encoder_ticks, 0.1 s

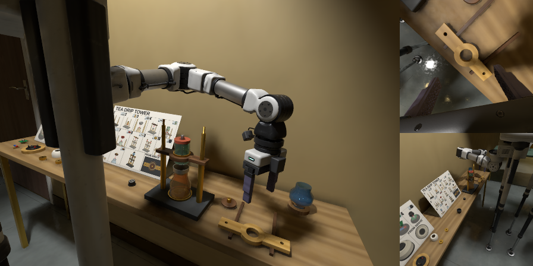R joints 12 98 98 116 86 80 1, 396 -412 154, 0 0 -100, 79 -62 0, 88. Torso joints 654. Base. Camera -72 -369 432, 92 26 -28, 29 -96 6
2183,3163,3160,3368,3025,2954,2060,88,654,0,0,2048

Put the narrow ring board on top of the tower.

2187,3150,3180,3366,3045,2941,2057,88,654,0,0,2048
